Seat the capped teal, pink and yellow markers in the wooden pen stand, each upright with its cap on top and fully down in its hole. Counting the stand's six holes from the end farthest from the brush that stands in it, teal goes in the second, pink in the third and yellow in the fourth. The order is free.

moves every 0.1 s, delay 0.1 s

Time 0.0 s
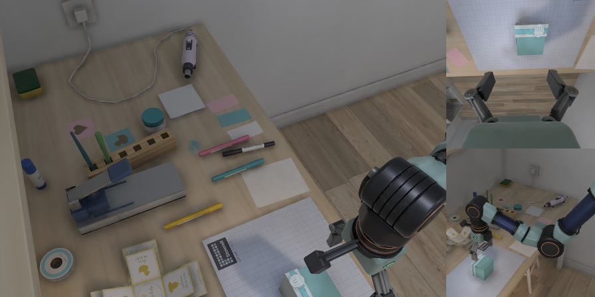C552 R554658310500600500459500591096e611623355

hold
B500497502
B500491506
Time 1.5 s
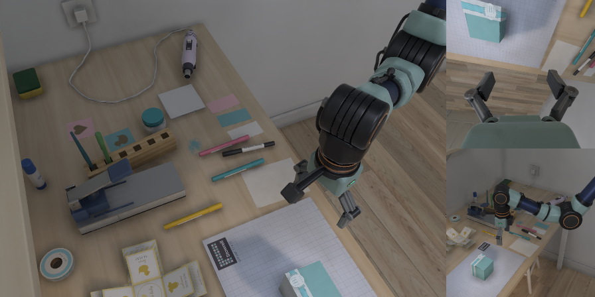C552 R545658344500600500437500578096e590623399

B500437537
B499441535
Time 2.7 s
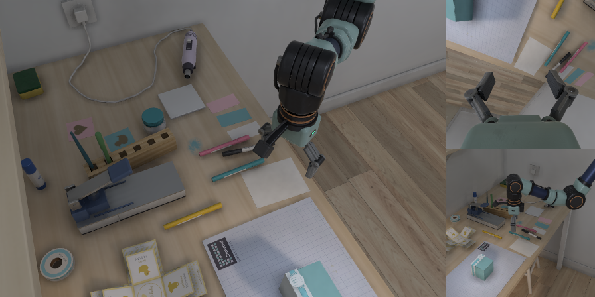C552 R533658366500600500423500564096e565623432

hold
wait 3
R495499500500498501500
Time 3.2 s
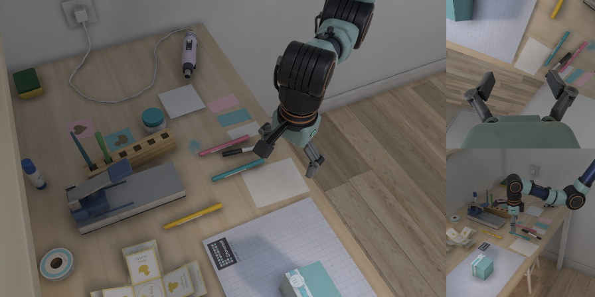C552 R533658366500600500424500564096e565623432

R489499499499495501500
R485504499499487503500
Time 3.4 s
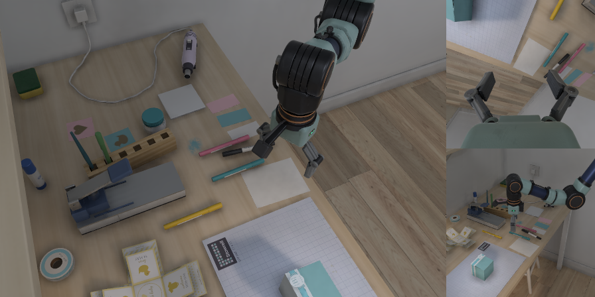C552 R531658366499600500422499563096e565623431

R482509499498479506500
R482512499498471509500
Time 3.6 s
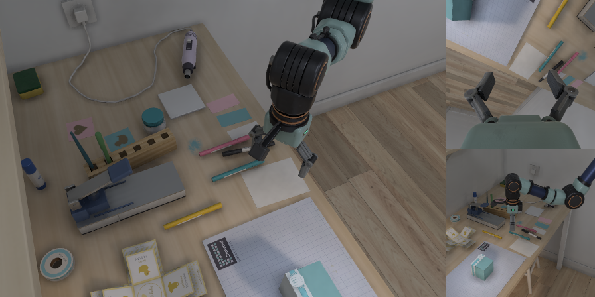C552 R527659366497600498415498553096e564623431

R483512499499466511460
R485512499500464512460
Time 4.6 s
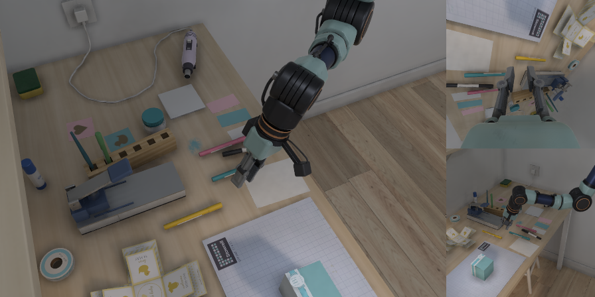C552 R511671365462591483440462430025e568628441

R486511500512466518500
R486511499512468518500
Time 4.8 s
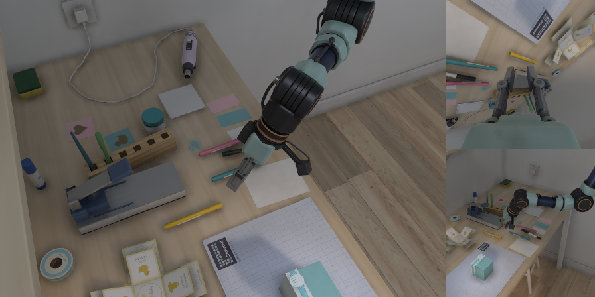C552 R507674365455587480466463414025e570628443

R486511500514469518500
R486512501516469519500
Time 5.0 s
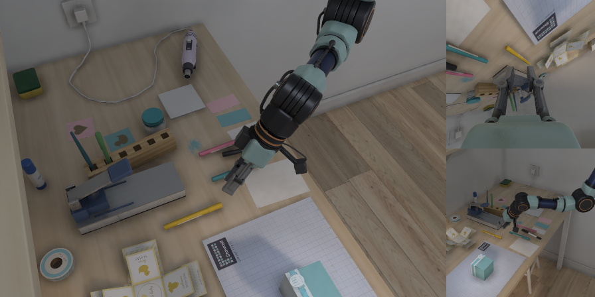C552 R504676364449583477492469405025e570629445

R484513500516470519500
R484516500513476516500
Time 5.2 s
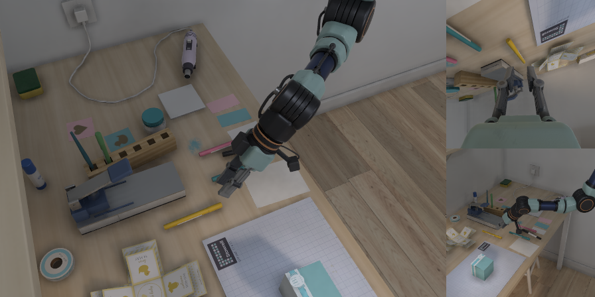C552 R501679364443579475518482403025e571629446

R485518500511482513500
R490518501507490508500
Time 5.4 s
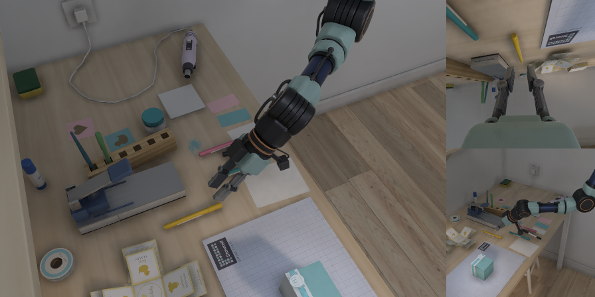C552 R497683364439575473535494407025e571630446

R494516501502496503500
R498509500
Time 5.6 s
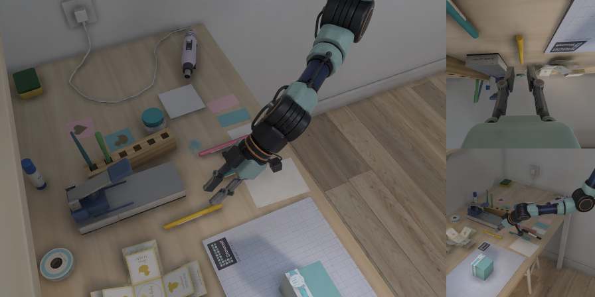C552 R495687365438573472541500409025e570629446

R500503500
hold
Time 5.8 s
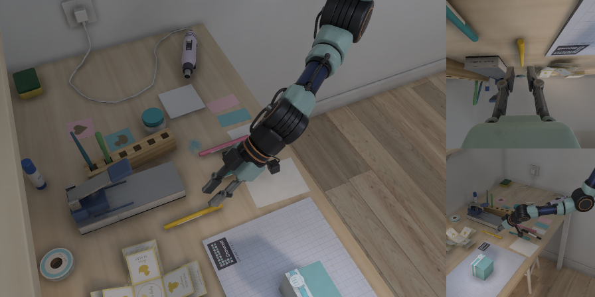C552 R495688364437573472541500409025e569629445

hold
hold
hold
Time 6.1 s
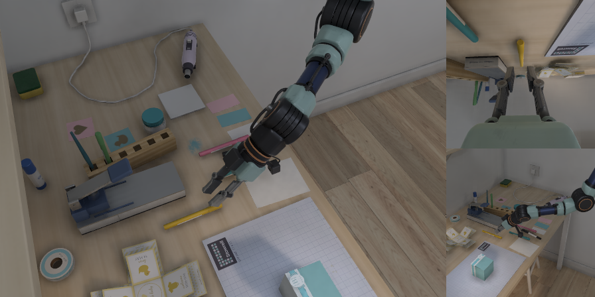C552 R495688365438573472541500409025e570629445

hold
R501507500
R502514499
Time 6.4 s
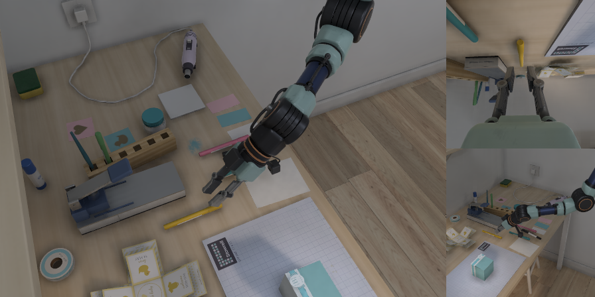C552 R495689364437573471541500409025e570629445

R502519499
R501520500
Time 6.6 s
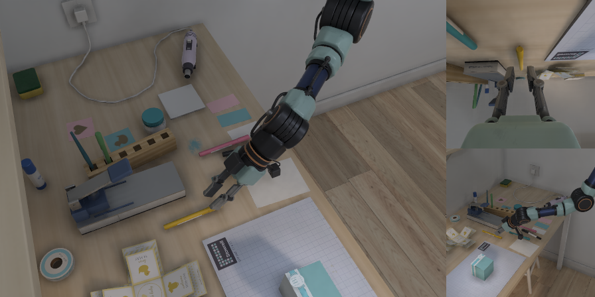C552 R495692364437573472541500409025e569629445

R500517501
R500512500
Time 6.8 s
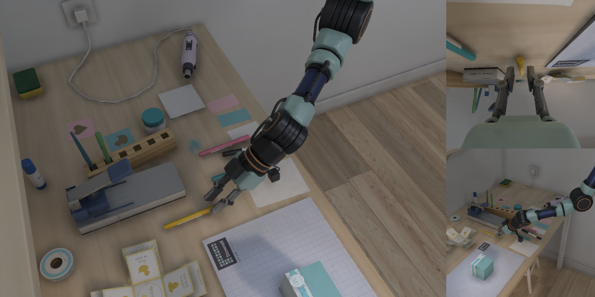C552 R496697364437573472541500409025e569628443

R500507500
hold
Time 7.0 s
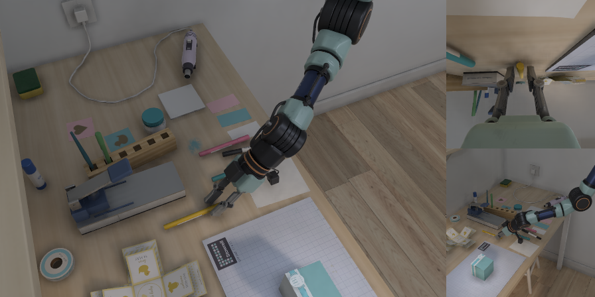C552 R496699364437573472541500409025e568628442

hold
R500500500500500500475
hold
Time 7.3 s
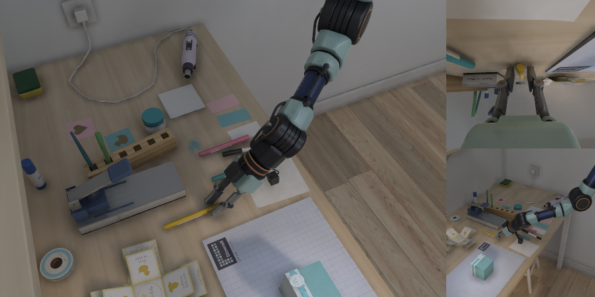C552 R496699364437573471541500409025e568628442

hold
hold
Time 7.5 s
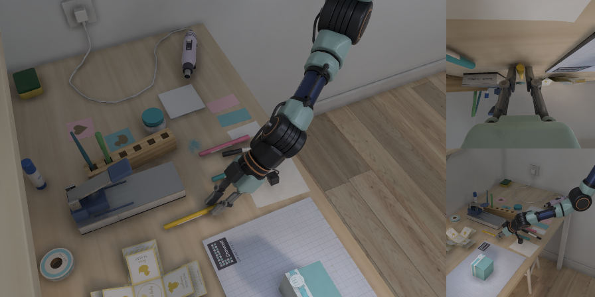C552 R496699364437573471541500409014e568628442

hold
hold
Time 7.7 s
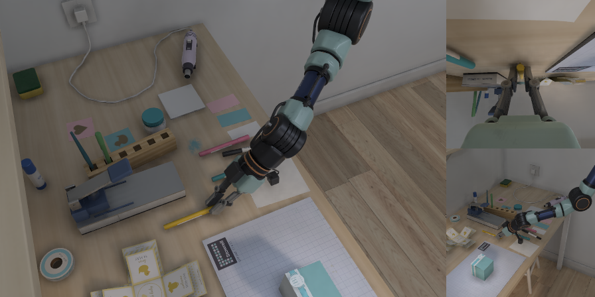C552 R496699364437573471541500409013e568628442

hold
hold
R500492500
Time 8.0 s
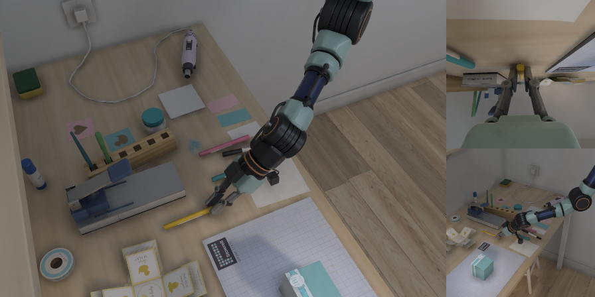C552 R496699364437573471541500409013e568628442

R500483500
R500472500
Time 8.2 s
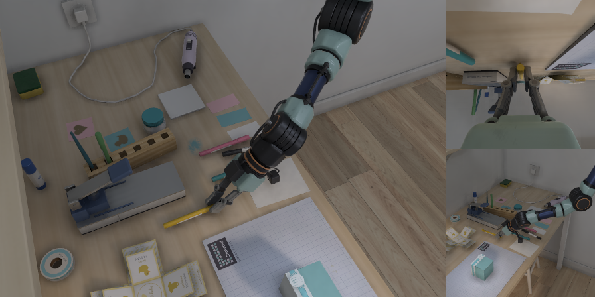C552 R496697364438573471541500409013e568628442

R500465500
R500468500
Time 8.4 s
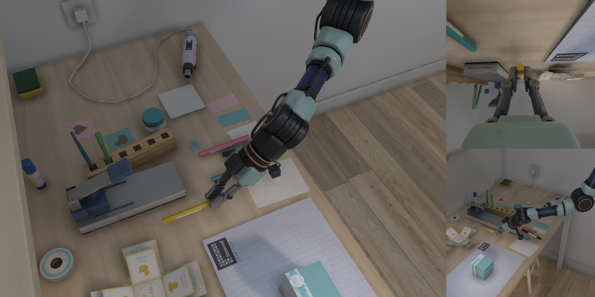C552 R496690364438573471541499409013e569629444

R499478500
R499489499
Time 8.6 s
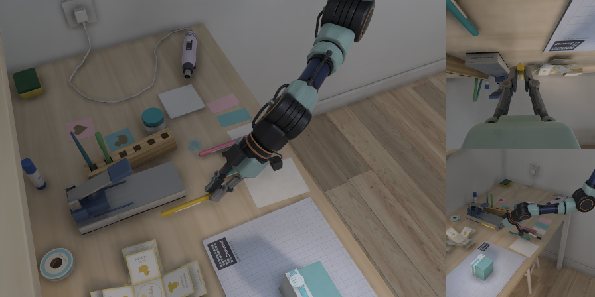C552 R496684364438573471541500409013e570630446

hold
hold
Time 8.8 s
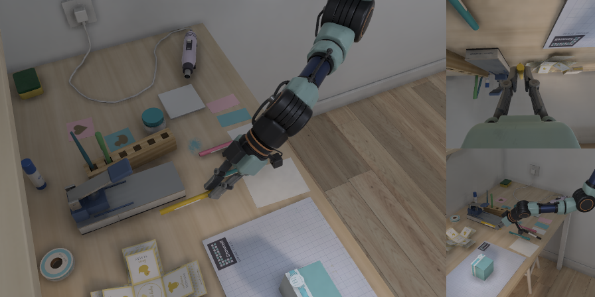C552 R496682364438573471541500409013e570630446

hold
R497492502
R492483504
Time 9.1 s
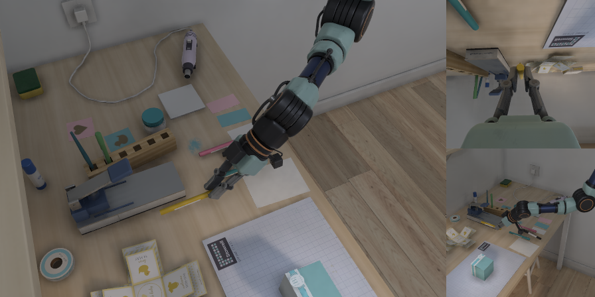C552 R496682364437573472541500409013e570630446

R487471507
R483461509499502500500
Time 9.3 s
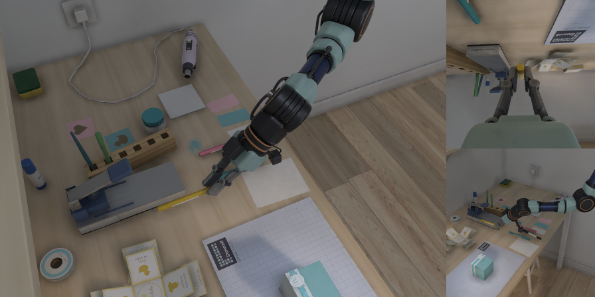C552 R494678365438573471541500409013e570630447

R478457512492509497500
R476458513483517493500
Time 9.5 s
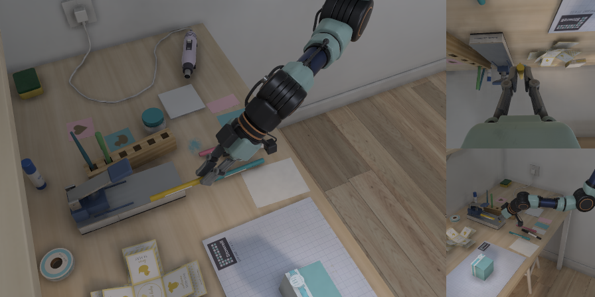C552 R491670367437573471541499409013e569630448

R478467513477522490500
R481476512474525488500
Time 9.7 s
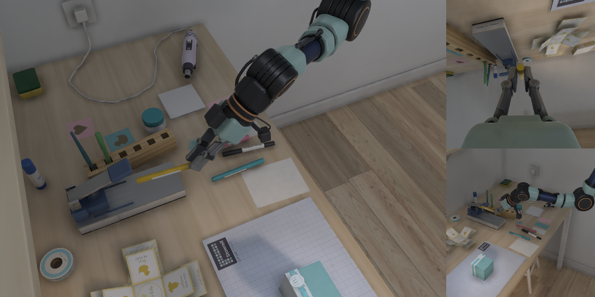C552 R485660370438572470529485405013e568629448

R483483512474526487500
R483485513473526486500
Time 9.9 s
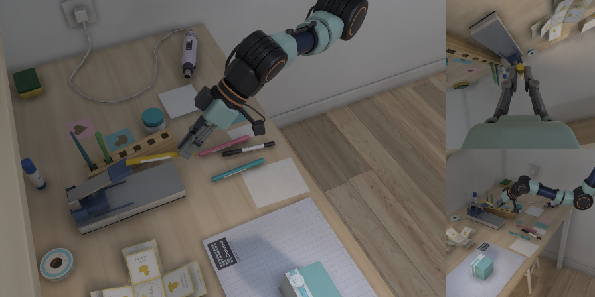C552 R481655373439572467508465407013e566629449

R482487514473525485500
R481489514473526485500
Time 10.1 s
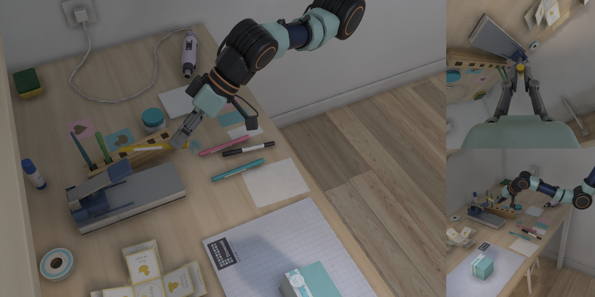C552 R477652376440571465486447417013e564629449

R481491514475525484500
R482493515475525483500
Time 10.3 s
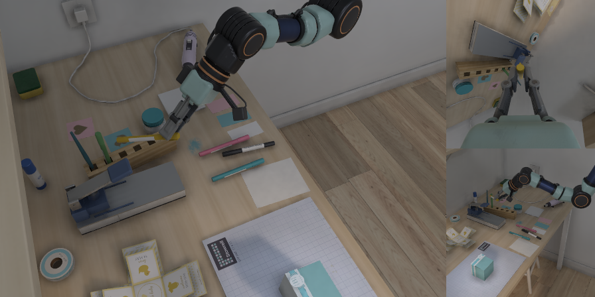C552 R473649379441571461464434434013e563629450

R481495515475525482500
R481496515475524481500
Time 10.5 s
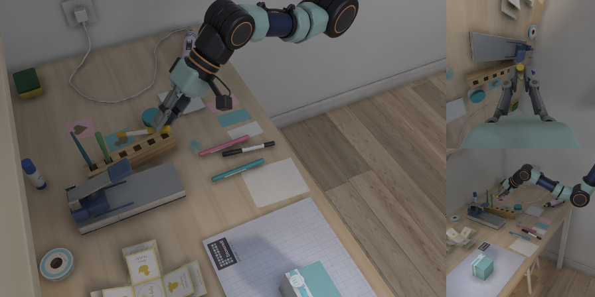C552 R469647382443571459444429457013e560629451

R481497516476524481500
R481499516476525480500
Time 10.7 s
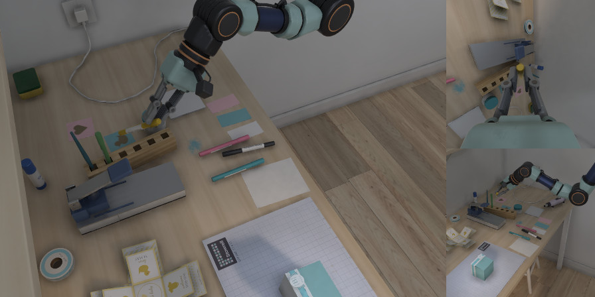C552 R465647385445571455428433482013e558628452

R481501515477524479500
R479502515477524478500
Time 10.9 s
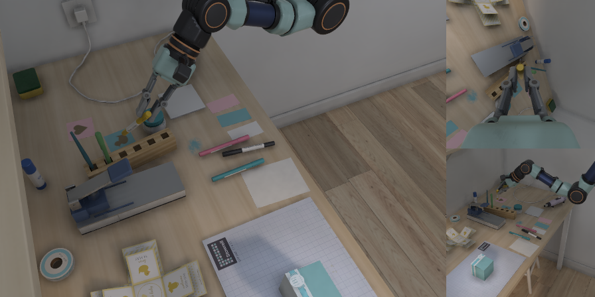C552 R461646389447571452417444509013e555627453

R478505516478523477500
R476507516480522478500
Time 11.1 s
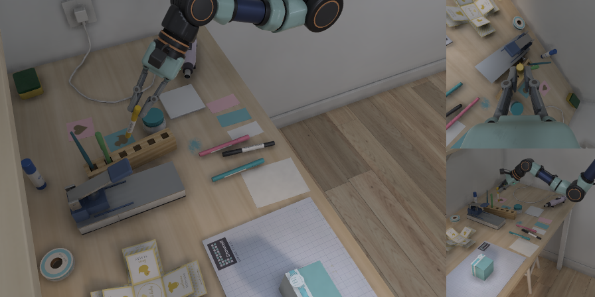C552 R456647392451571449413463533013e551626454

R473512515485517483500
R472516512490512488500
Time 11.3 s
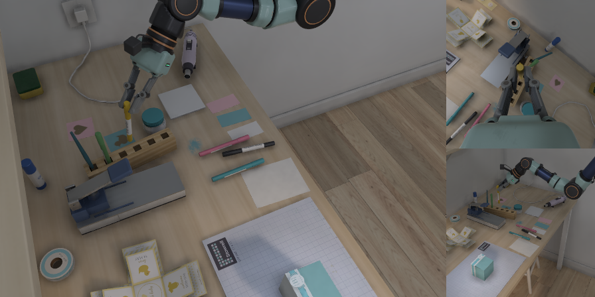C552 R450648396454571446416485552013e547624454

R479516506495506494500
R487514500
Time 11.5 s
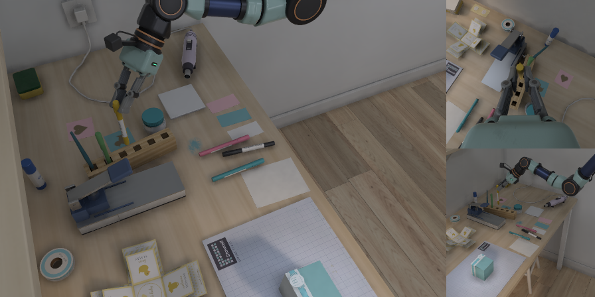C552 R444652399456570444420498561013e542622455

R495508498
hold
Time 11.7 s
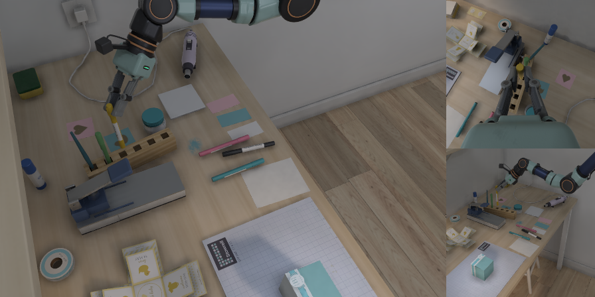C552 R441655399456570444421500562013e539620455

R500500500
R500500500500500500500
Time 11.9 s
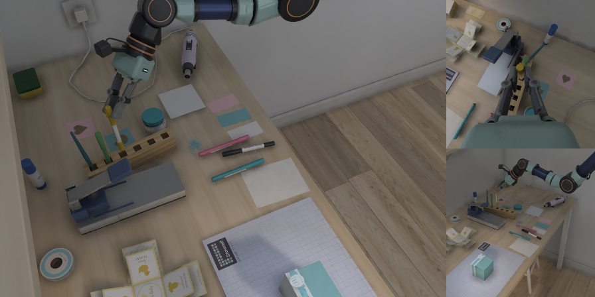C552 R441656398456570444421500562013e539620454

hold
hold
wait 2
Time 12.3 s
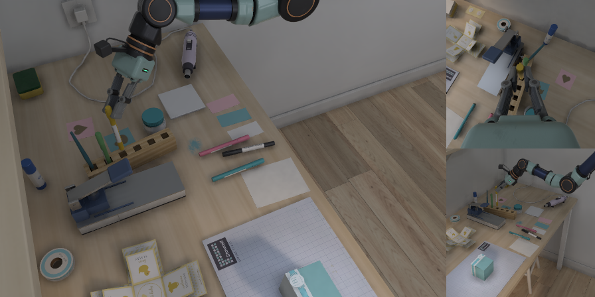C552 R441656398456570444421500562013e539620454

R499505500
R498510499
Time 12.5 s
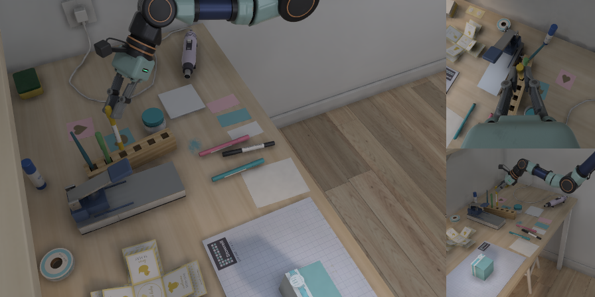C552 R441656398456570444421500562013e539620454

R499513499
R500515500
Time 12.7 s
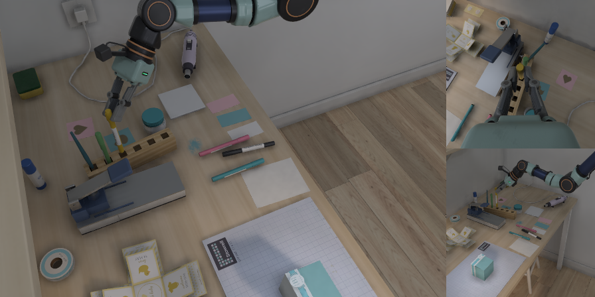C552 R440659398456570444421500562013e538620454

R500518500
R500519500
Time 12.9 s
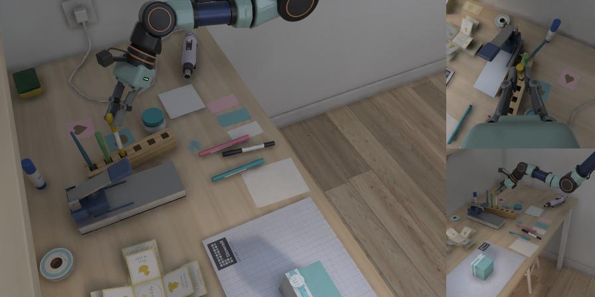C552 R440662398456570444421500562013e538620454

R500518500
R501517501
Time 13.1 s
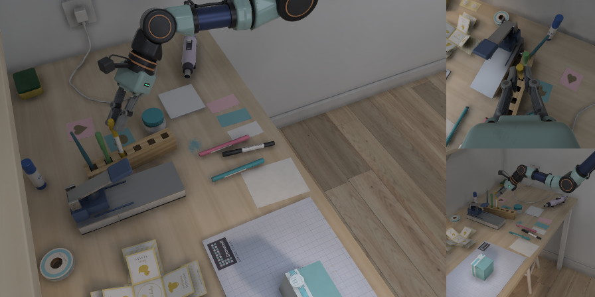C552 R440667398456570444421500562013e538620454

R500512501
R500509500
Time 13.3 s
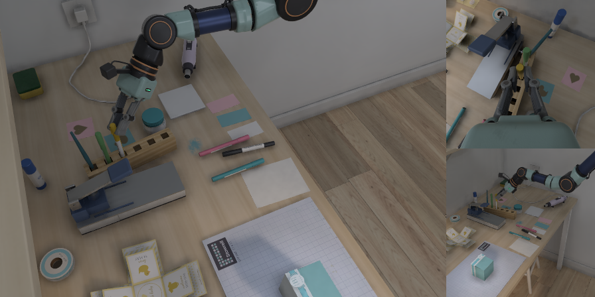C552 R440670398456570444421500562013e538619454

R500505500
hold
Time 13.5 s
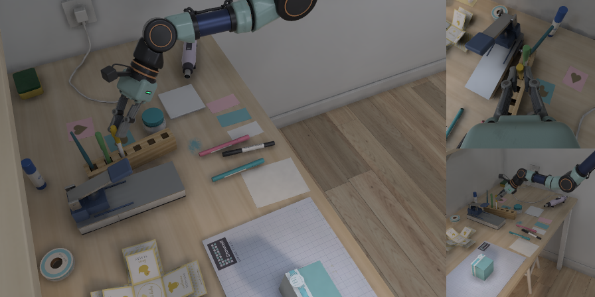C552 R440671398456570444421500562013e538619454

hold
R501502500500500500515
R501502500500500500508
